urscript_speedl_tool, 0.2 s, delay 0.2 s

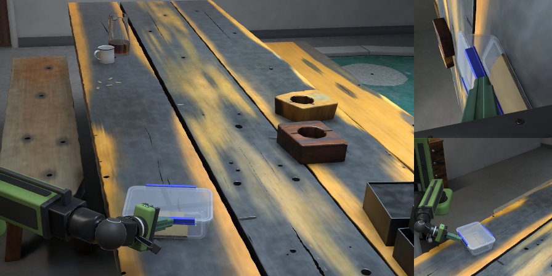R -74 887 1333, 47 38 80, -19 93 -33, 0. Camera 969, 2 43 90, 100 -4 0

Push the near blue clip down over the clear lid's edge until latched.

speedl(in_tool([0.010, -0.019, -0.022, 0.08, 0.00, 0.02]), a=5)
rq_move(255)
